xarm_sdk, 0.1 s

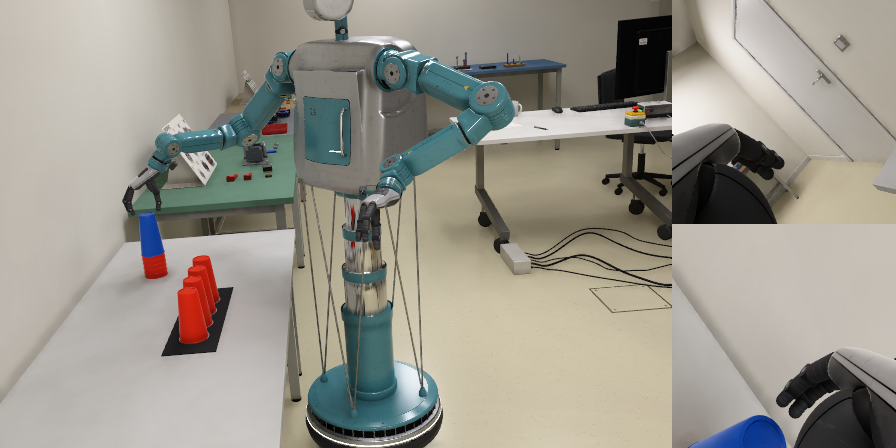R 469 -516 230, 0 0 -100, 90 -44 0, 65, tips 15 6 125, 21 86 125, 4 86 125. L 401 435 293, 45 21 -87, -78 -37 -50, 96, tips 15 12 123, 21 -106 124, 4 -106 125. Base. Camera 1474 1516 826, -64 -71 -30, -72 69 -7
right.set_servo_cartesian([469.3, -516.2, 230.1, 180.0, 0.1, 63.9])
right.set_gripper_position(574)
right.move_thumb(15.3, 6.1, 124.6)
right.move_index(21.5, 85.7, 125.3)
right.move_middle(4.1, 86.2, 125.3)
left.set_servo_cartesian([400.5, 434.7, 292.8, -149.9, 0.0, -65.0])
left.set_gripper_position(850)
left.move_thumb(15.2, 12.0, 123.1)
left.move_index(21.2, -105.6, 124.2)
left.move_middle(4.1, -106.2, 125.3)
base.move(0.0, 0.0, 0.0)

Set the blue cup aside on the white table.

right.set_servo_cartesian([469.3, -516.3, 196.1, 179.9, 0.1, 64.0])
right.set_gripper_position(504)
right.move_thumb(15.3, 10.1, 124.5)
right.move_index(21.5, 80.7, 125.3)
right.move_middle(4.1, 81.2, 125.3)
left.set_servo_cartesian([400.6, 434.7, 292.7, -149.9, 0.0, -65.0])
base.move(0.0, 0.1, 0.0)
